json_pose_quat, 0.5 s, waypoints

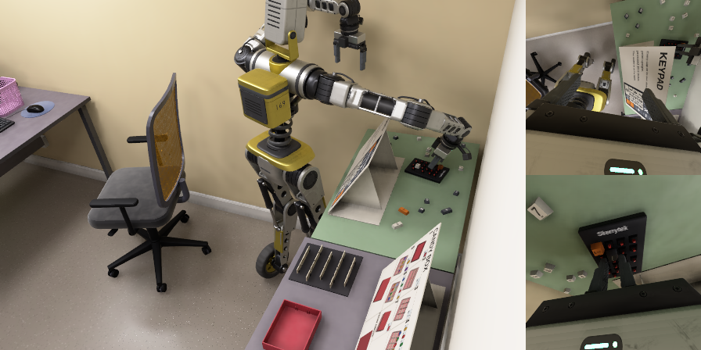R 360 -464 40, -6 37 -93, -99 -16 0, 19. L 260 -131 422, 0 0 -100, 0 -100 0, 110. Base. Camera -1010 -1199 1197, 47 64 -61, 74 -66 -12
{"right": {"position": [0.360, -0.464, 0.040], "rotation": [0.125, -0.749, 0.634, 0.146], "gripper": 0.019}, "left": {"position": [0.260, -0.131, 0.422], "rotation": [0.000, 1.000, 0.001, 0.000], "gripper": 0.110}, "base": [0.000, 0.000, 0.000]}

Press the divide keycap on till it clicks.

{"right": {"position": [0.360, -0.464, 0.052], "rotation": [0.123, -0.748, 0.634, 0.149]}, "left": {"position": [0.259, -0.131, 0.422]}}
